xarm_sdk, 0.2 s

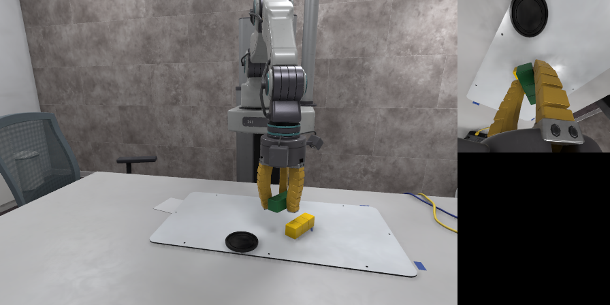R 575 127 61, 0 0 -100, -56 -83 0, 35. Camera 1103 157 313, -93 -25 -26, -25 97 -1
arm.set_servo_cartesian([574.8, 127.4, 60.7, 179.9, 0.0, -34.0])
arm.set_gripper_position(292)

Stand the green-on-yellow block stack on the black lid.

arm.set_servo_cartesian([586.9, 113.9, 62.4, 179.9, 0.0, -34.0])
arm.set_gripper_position(208)
